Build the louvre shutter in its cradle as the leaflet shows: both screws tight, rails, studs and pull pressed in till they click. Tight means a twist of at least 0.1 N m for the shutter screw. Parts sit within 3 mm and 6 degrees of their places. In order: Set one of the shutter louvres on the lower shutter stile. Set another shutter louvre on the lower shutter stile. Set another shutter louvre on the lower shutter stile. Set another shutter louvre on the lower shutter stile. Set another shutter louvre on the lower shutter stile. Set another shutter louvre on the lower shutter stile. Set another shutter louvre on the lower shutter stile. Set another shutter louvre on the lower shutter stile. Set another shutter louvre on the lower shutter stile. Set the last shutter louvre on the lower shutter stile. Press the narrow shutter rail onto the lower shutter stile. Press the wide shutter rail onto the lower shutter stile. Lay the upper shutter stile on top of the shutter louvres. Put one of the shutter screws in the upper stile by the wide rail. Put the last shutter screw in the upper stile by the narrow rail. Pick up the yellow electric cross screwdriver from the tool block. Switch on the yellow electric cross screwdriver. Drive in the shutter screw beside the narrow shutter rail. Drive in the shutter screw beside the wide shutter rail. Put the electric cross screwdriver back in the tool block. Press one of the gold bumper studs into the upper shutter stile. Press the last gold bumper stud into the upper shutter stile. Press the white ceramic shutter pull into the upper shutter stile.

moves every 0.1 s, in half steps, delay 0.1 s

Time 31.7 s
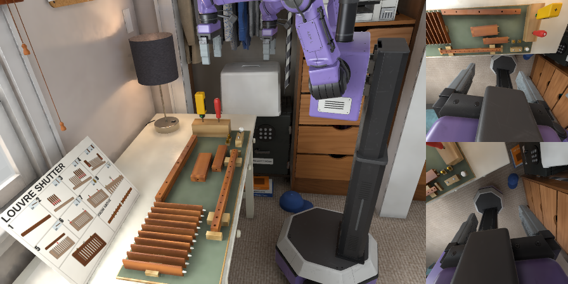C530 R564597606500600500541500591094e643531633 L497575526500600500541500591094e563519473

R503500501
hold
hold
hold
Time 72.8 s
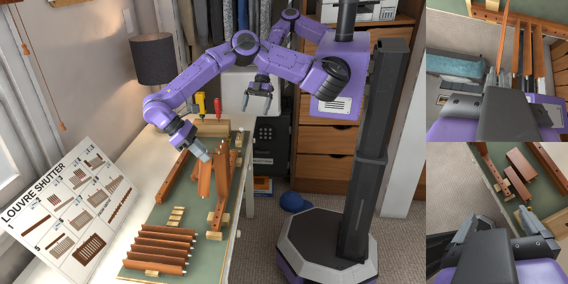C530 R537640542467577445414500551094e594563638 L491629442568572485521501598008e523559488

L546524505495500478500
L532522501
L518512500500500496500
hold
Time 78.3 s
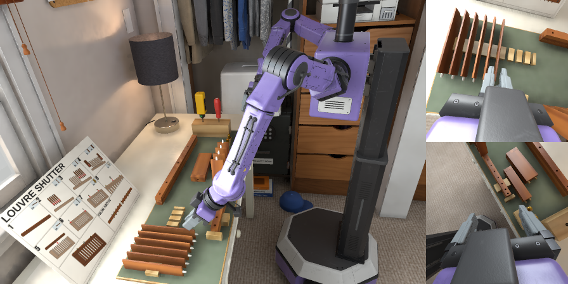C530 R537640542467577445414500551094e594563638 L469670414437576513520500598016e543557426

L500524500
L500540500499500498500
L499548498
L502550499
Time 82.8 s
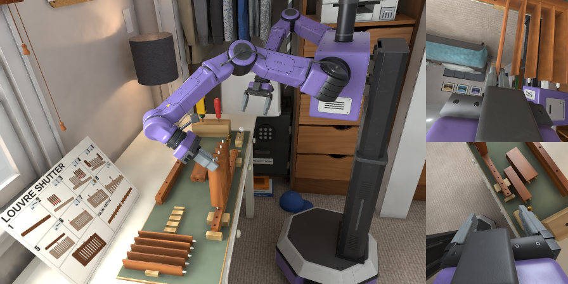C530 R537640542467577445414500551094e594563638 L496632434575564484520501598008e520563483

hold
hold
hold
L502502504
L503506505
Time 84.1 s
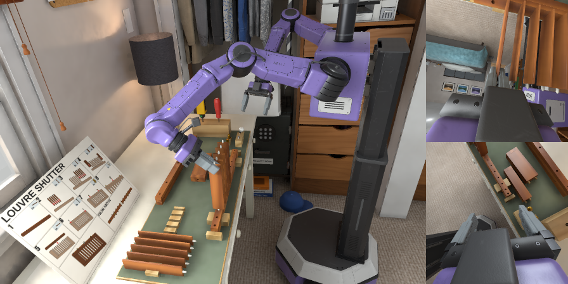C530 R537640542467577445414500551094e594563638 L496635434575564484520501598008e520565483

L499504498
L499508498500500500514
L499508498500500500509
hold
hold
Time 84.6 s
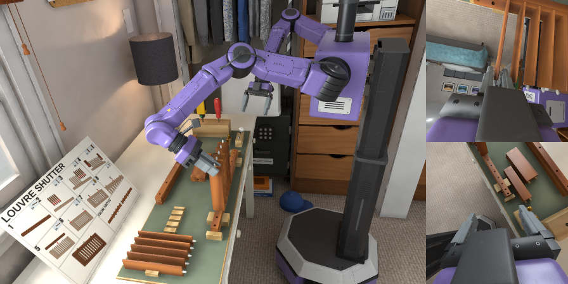C530 R537640542467577445414500551094e594563638 L496636434575564484520501598017e519565482

L498498501501500502500
L486480503502500508500
L467458506503500514500
L448436505504500525503
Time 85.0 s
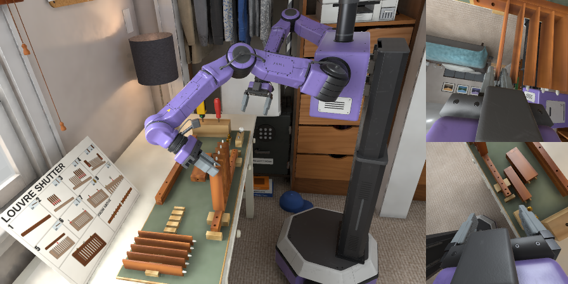C530 R537640542467577445414500551094e594563638 L494634434573567484520501598017e520564482

L437430502507500535500
L447452485509500543496
L459484470511500546500
L473512453510500549500e517464493
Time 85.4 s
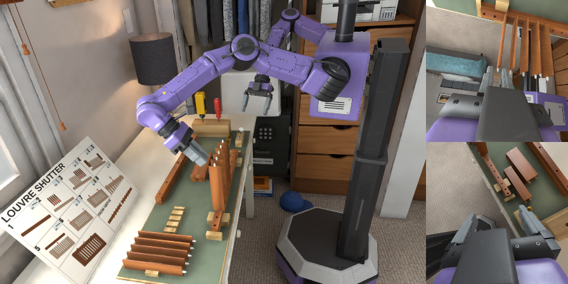C530 R537640542467577445414500551094e594563638 L485625434559579487520501598015e523556479

L477524449510500549500
L478528446508500550500
L479528448508500550500
L479530448509500552500
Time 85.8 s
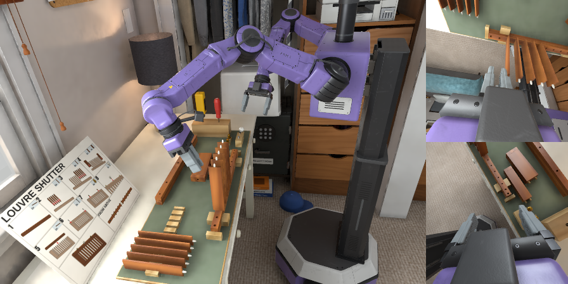C530 R537640542467577445414500551094e594563638 L481630424532594493520500598015e526550477

L480534449509500552500
L479540452509500552500
L479544457508500550500e513480461
L477550460510500549500e514484454
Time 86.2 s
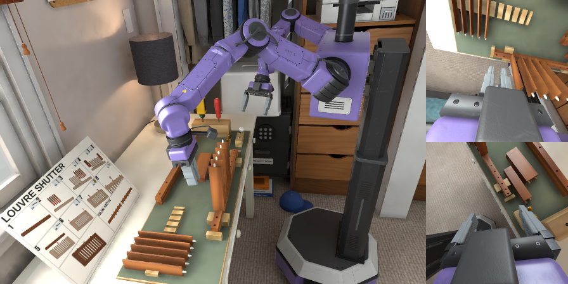C530 R537640542467577445414500551094e594563638 L478635417507600498520500598015e529546471

L479556464510500549500e515488442
L479566468511500551500e518492427
L479574473509500552500
L477584478509500552500
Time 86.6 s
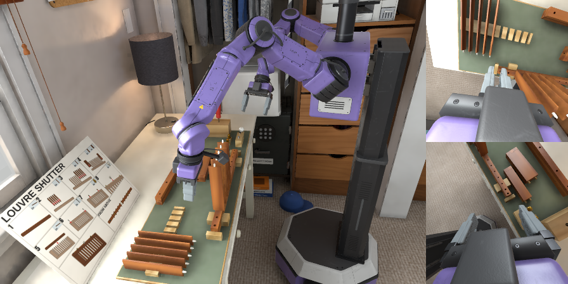C530 R537640542467577445414500551094e594563638 L474645411479598504520500598015e531545460

L478592484509500552500
L477596487511500551500
L479594491510500549500
L483582493508500541500e557572363
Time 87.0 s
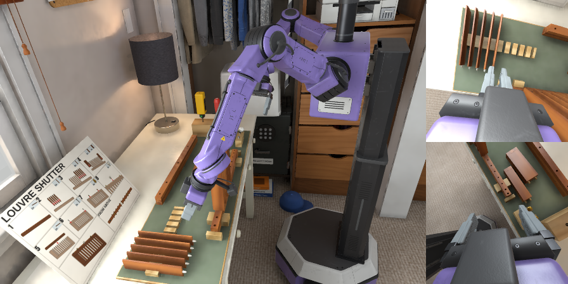C530 R537640542467577445414500551094e594563638 L470661408449586510520500598015e538550437

L486566496506500533500e542570401
L490540498504500520500e523548445
hold
hold
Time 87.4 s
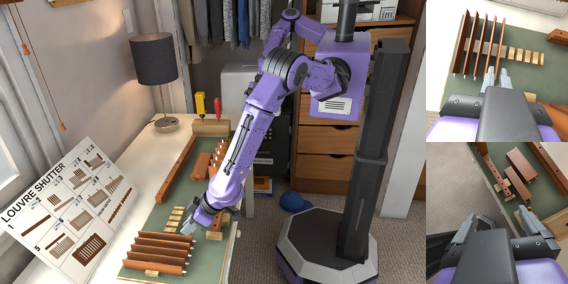C530 R537640542467577445414500551094e594563638 L468670407438577513520500598015e544559425

hold
hold
hold
L498516501
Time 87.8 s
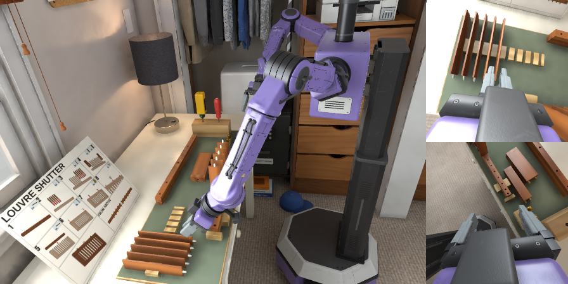C530 R537640542467577445414500551094e594563638 L468670407437577513520500598015e544559425

L498532501501500502500
L498548501
L500552500
L500550500
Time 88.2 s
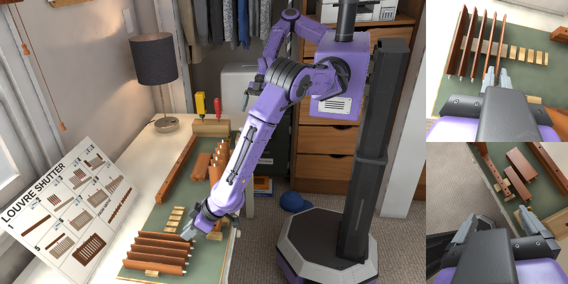C530 R537640542467577445414500551094e594563638 L468678407437576513520500598015e544565422

L500542500
L502528499
L501516502
hold
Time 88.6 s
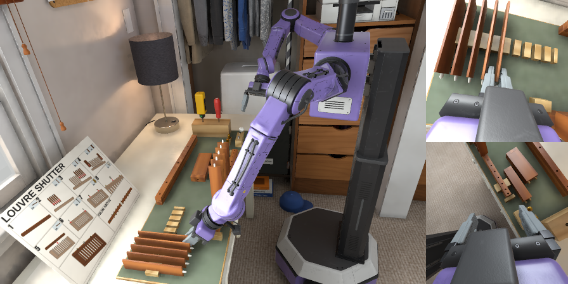C530 R537640542467577445414500551094e594563638 L468682407437576513520500598015e545570419

hold
hold
L500500500500500500485
hold
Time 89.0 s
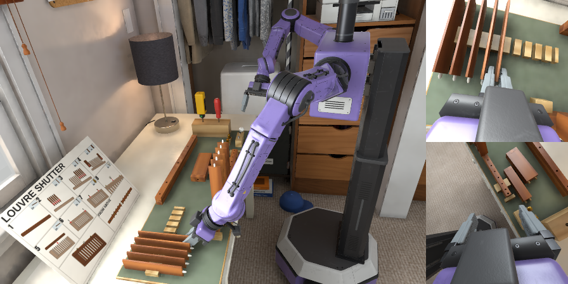C530 R537640542467577445414500551094e594563638 L468683407437576513520500598008e545571419

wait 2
L500496500
L500474500
L500448500498500496500
L503420501497500486500
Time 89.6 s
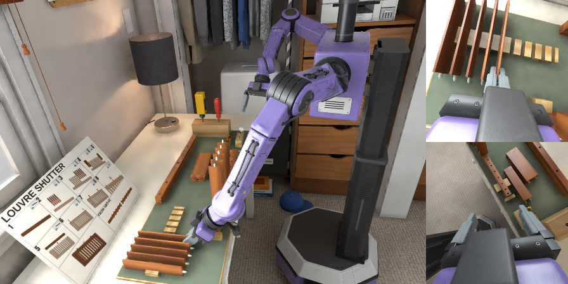C530 R537640542467577445414500551094e594563638 L468681407437576513520500598007e544567420

L506406503495500473500
L510402506492500464500
L509406509490500456500
L510414510490500451500e436452652
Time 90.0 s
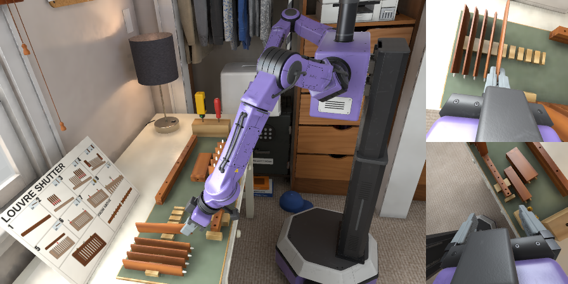C530 R537640542467577445414500551094e594563638 L469666407448585511520500598007e537552438

L511420512489500449500e444476641
L512426514489500449500e456494621
L513428516490500451500e467504597
L512432518490500451500
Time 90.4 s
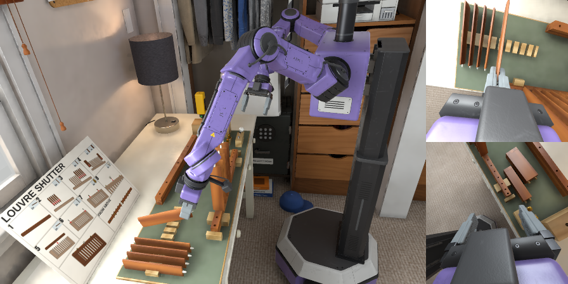C530 R537640542467577445414500551094e594563638 L470652409473596505520500598007e529549459

L514434522490500451500
L516438530490500451500
L518440538489500449500
L520442551489500449500
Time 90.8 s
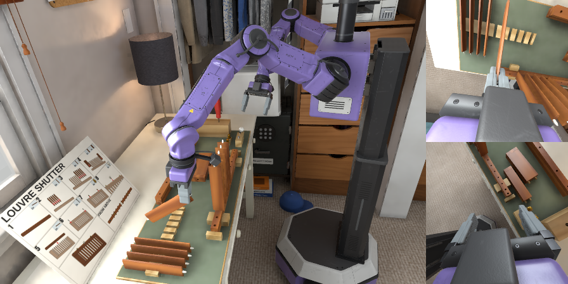C530 R537640542467577445414500551094e594563638 L473640414503600499520500598007e526551468

L519446562490500451500
L522452576490500451500
L526456591490500451500e492516549
L529464607490500451500e494516557
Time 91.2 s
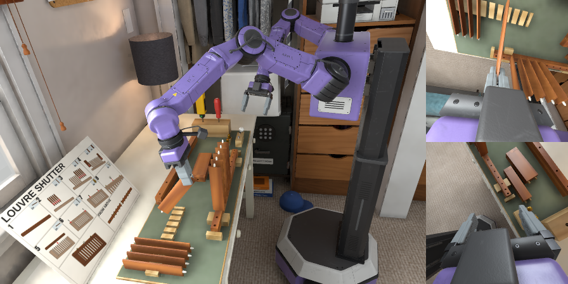C530 R537640542467577445414500551094e594563638 L476633424527596494520501598007e524553476

L534472620491500453500e497516563
L535484631493500456500e502512564
L537492634493500461500e504510563
L537498634495500464500e507510560
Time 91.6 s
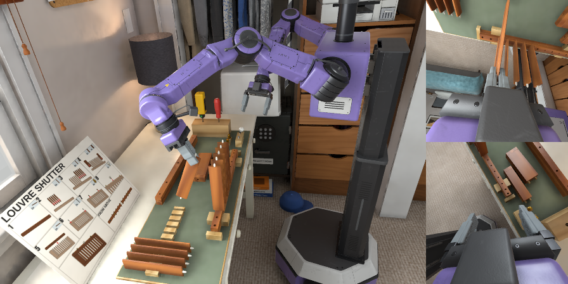C530 R537640542467577445414500551094e594563638 L481628443550586489520501598007e524554487

L538500636496500466500e507512555
L536500637494500467500e506516549
L536500632494500467500e507516544
L543504615494500472500e508512541
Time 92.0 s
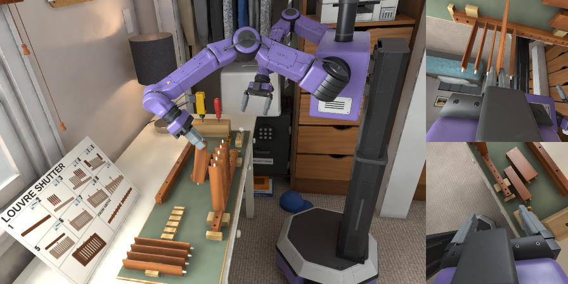C530 R537640542467577445414500551094e594563638 L487628466565574486521501598007e526556496

L552508590496500475500e513504538
L564514552498498483500e521490539
L570516522e528482540
L570518499
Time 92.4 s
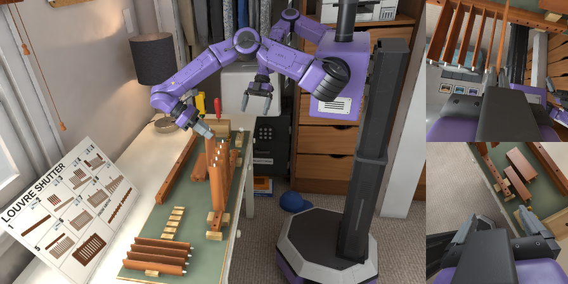C530 R537640542467577445414500551094e594563638 L497630480575565484521500598007e529556502

L562516490
L542510489
hold
hold
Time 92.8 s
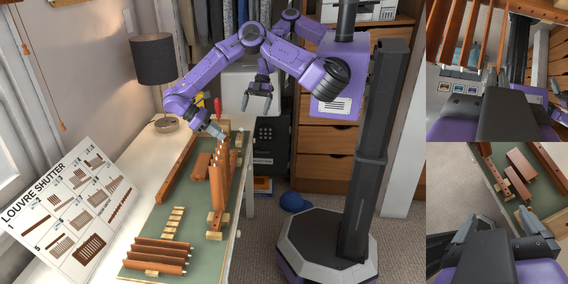C530 R537640542467577445414500551094e594563638 L505632478575565485520500598007e533553506

hold
hold
hold
L502504499
L502510499
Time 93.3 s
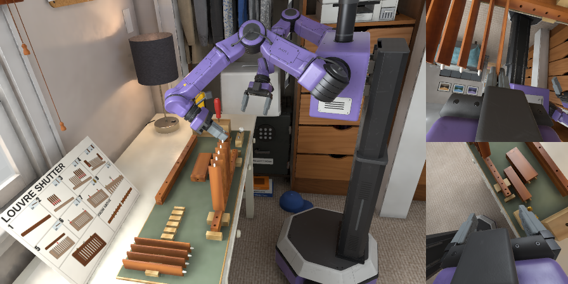C530 R537640542467577445414500551094e594563638 L505632478575564484520500598007e533553506

L502514499
L500514500
L500512500
L500512500
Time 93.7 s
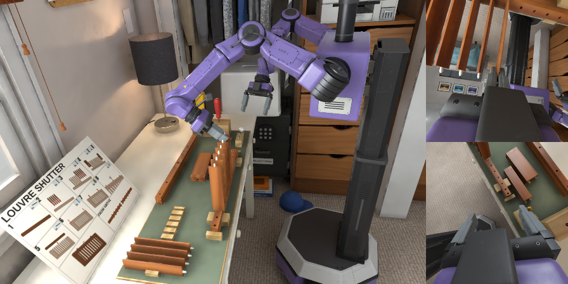C530 R537640542467577445414500551094e594563638 L505634478575564484520500598007e532554506

hold
hold
hold
hold
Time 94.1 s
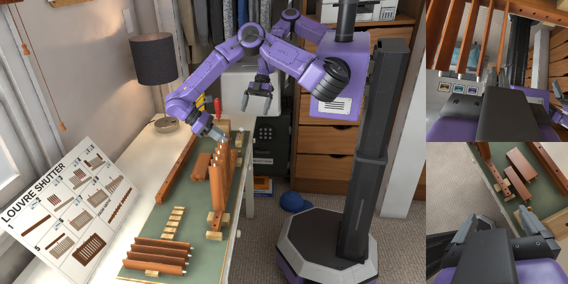C530 R537640542467577445414500551094e594563638 L505636478575564484520500598007e532555506

L502504499
L502508499500500500514
L502508499500500500509
hold
L500502500
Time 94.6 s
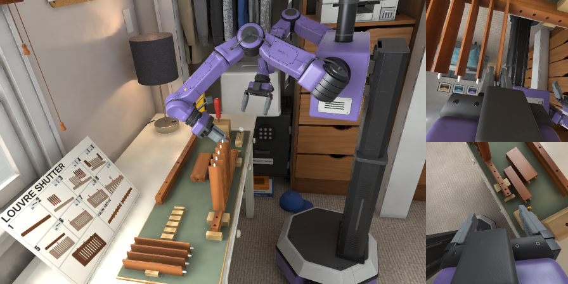C530 R537640542467577445414500551094e594563638 L505637478575564484520500598016e531555506

L498498501
L486482503501500506500
L469460505502500512500
L448436505505500522503
